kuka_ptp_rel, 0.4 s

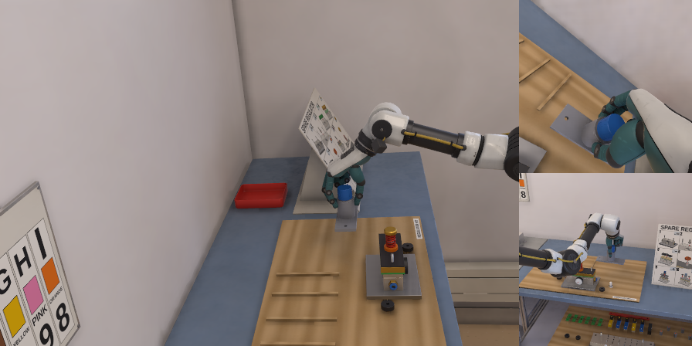R joints 45 34 59 31 -70 -9, 599 -532 144, 0 2 -100, 99 -15 -1, 34, tips 15 21 124, 24 70 125, 6 69 125, -10 42 56, -22 42 51. Torso joints 355. Base. Camera 737 746 776, 4 -92 -39, -99 0 -12

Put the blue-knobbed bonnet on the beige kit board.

PTP_REL {A1 -0.02, A2 -2.61, A3 -11.08, A4 0.12, A5 10.34, A6 -4.86}
GRIP(18.7)
